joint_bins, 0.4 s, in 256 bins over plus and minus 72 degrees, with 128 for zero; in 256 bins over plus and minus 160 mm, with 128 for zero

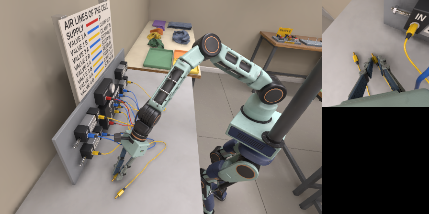R joints -32 61 43 86 -62 22 21, 342 629 24, 8 52 -85, 99 -16 0, 20. Torso joints 389. Base. Camera 2 850 692, 46 -63 -62, -76 -64 8

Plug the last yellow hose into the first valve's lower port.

128 128 128 129 128 127 129 13 128 128 128 128
